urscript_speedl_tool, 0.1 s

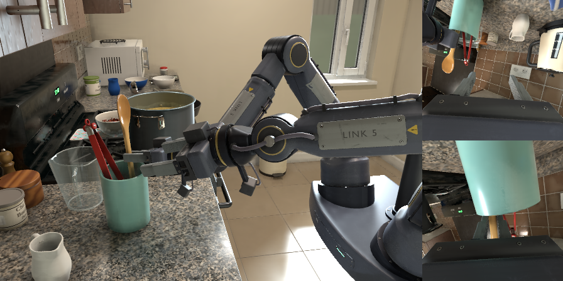R -204 363 791, -92 17 35, -37 -16 -91, 19. L -95 261 559, -87 32 36, -34 13 -93, 70. Camera 539, 0 38 93, 100 0 0

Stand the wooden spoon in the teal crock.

speedl(in_tool([0.000, 0.000, 0.000, 0.00, 0.00, 0.00]), a=5) # right
rq_move(139) # right
speedl(in_tool([0.000, 0.000, 0.000, 0.00, 0.00, 0.00]), a=5) # left
rq_move(92) # left
